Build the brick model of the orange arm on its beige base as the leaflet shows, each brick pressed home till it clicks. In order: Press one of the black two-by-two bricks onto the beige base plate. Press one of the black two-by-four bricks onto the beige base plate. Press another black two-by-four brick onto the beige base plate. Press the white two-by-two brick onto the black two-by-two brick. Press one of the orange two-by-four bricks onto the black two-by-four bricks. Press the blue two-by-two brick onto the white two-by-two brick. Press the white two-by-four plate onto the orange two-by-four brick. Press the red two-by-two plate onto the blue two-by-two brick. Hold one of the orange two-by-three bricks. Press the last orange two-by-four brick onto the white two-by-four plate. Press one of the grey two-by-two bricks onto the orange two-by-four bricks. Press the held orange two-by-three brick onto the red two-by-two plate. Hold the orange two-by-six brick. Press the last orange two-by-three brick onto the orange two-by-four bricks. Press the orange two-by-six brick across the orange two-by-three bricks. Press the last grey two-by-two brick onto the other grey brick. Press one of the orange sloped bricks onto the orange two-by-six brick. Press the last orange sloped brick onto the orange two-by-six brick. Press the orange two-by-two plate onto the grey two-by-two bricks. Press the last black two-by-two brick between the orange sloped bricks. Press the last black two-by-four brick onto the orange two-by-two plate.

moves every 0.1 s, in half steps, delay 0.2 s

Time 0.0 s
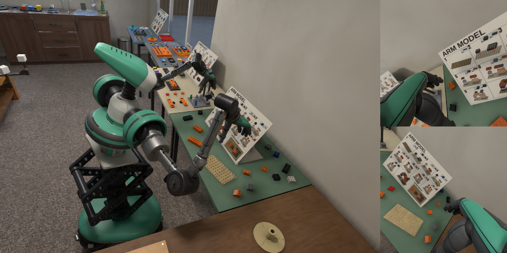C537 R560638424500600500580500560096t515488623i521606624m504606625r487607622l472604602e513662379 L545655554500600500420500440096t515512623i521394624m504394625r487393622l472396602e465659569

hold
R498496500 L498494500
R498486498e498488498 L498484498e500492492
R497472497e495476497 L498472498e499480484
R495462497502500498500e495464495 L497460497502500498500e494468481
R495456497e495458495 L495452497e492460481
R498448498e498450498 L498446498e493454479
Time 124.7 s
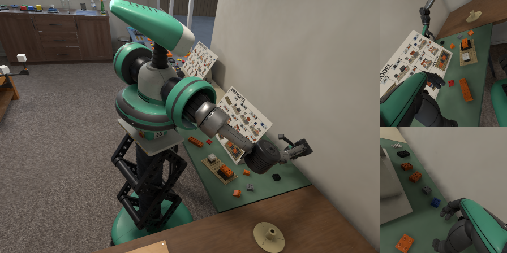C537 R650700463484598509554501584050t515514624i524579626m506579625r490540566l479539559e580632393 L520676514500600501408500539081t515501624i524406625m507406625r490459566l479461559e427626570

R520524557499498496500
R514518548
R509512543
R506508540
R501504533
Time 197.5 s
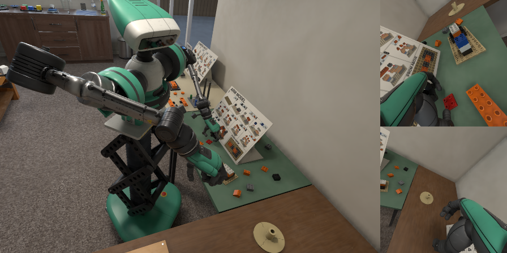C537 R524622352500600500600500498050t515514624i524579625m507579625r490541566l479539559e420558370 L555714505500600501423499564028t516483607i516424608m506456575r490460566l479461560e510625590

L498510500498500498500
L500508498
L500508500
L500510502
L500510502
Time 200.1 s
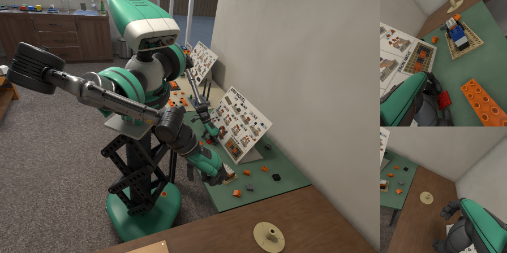C537 R524622352500600500600500498050t515514624i524579625m507579625r490541566l479539559e420558370 L555721505500600500423500564022t516479606i517428608m506456575r490460566l479461560e507631589

Lt500498500i500505500
Li500505500
Lt499504500i500505500
Lt500500499i500501500
Lt500496499i500502499m500500498r500500498l500500498
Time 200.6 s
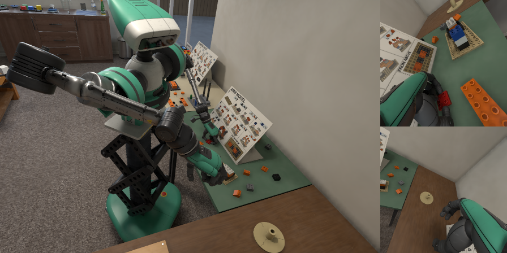C537 R524622352500600500600500498050t515514624i524579625m507579625r490541566l479539559e420558370 L555721505500600500423500564018t517478607i517434608m506456575r490460566l479461560e507631589

L500502500i500502498m500500497r500500497l501500497
Lt501496499i501504498m500500497r500500497
L500504500m500500497r500500497l501500497
L500502500m500500497r500500497
Lt500498499m500500497r500500497l500500498
Lm500500497r500500497l500500498
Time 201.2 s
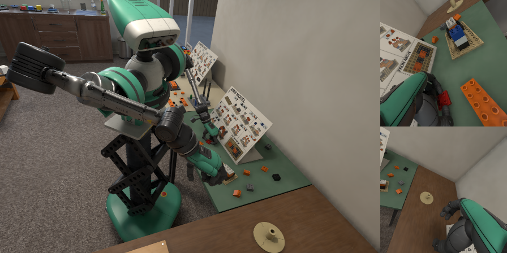C537 R524622352500600500600500498050t515514624i524579625m507579625r490541566l479539559e420558370 L555721505500600500423501564016t517476606i518433607m506456570r490460562l479461556e507631589

hold
Lt499498499m500500497r500499498l500499498
L500500500
L500498500
L500496500m500499499r500498499l500499499
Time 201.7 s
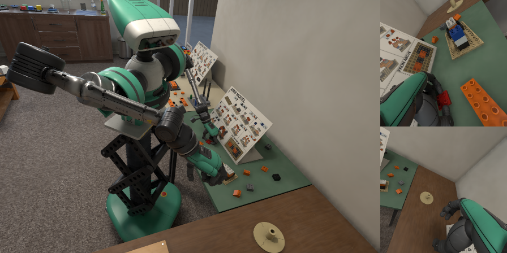C537 R524622352500600500600500498050t515514624i524579625m507579625r490541566l479539559e420558370 L555721505500600500423500564016t517475606i518433608m506456565r490459558l478460553e507631589

L500492498
L500488498
L500480498
L499470496
L498460492
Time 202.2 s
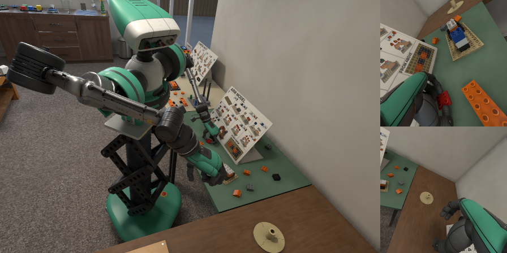C537 R524622352500600500600500498050t515514624i524579625m507579625r490541566l479539559e420558370 L555718504500600499423501564016t517475607i518433608m506455564r490458557l478459552e508629589

L499454488
L499450478500504500500
L499450467500506500500
L501454457500508500500
L504462450500510500500
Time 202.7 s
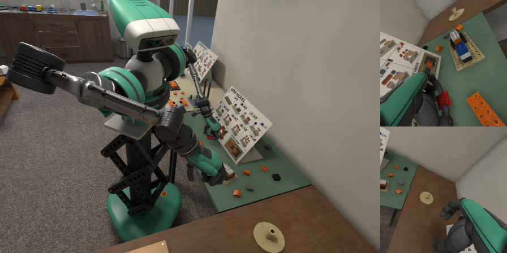C537 R524622352500600500600500498050t515514624i524579625m507579625r490541566l479539559e420558370 L555706499501600500425501566016t517475607i518433608m506455564r490458557l478459552e511624590

L506470441500514500500
L506476431500516500500
L506478423500516500500
L508480421500514500500
L504486425498512500500
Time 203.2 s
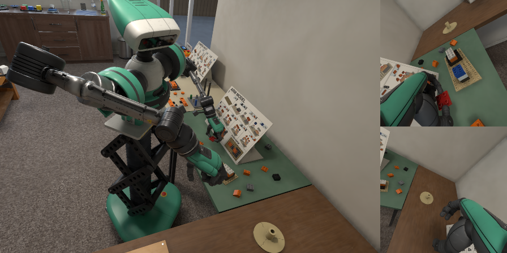C537 R524622352500600500600500498050t515514624i524579625m507579625r490541566l479539559e420558370 L556697480500600500435500576016t517475607i518433608m506455564r490458557l478459552e513640581

L500496433498508500500
L498506443500506500500
L497514456
L498518470
L498518480
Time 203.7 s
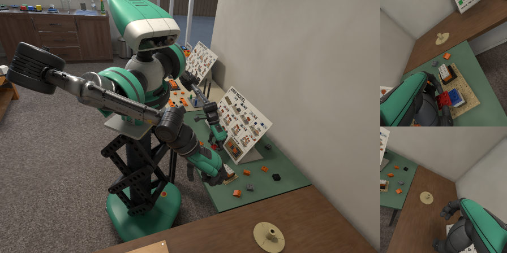C537 R524622352500600500600500498050t515514624i524579625m507579625r490541566l479539559e420558370 L556699464500600500439500580016t517475607i518433608m506455564r490458557l478459552e518654566

L500516490
L502512498
hold
hold
hold
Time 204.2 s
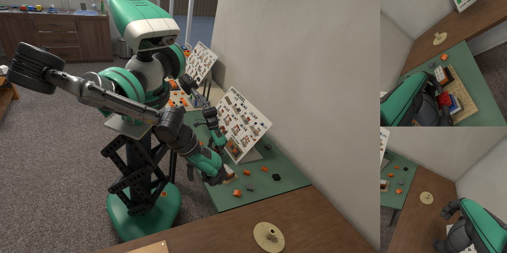C537 R524622352500600500600500498050t515514624i524579625m507579625r490541566l479539559e420558370 L556702463500600500439500579016t517475607i518433608m506455564r490458557l478459552e517657564

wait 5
L500500500498500502500
L500500500497500505500
L502500502497500507500
L500500502497498507500
L500502502497498505500
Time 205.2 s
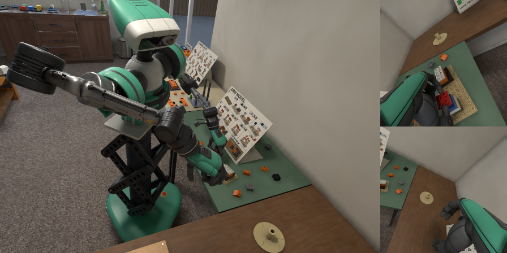C537 R524622352500600500600500498050t515514624i524579625m507579625r490541566l479539559e420558370 L556702463496600498439499579016t517475607i518433608m506455564r490458557l478459552e517657564

L500502502497500505500
L500500502497500505500
L500500502497500507500
L500500502497500507500
L500500502497500505500
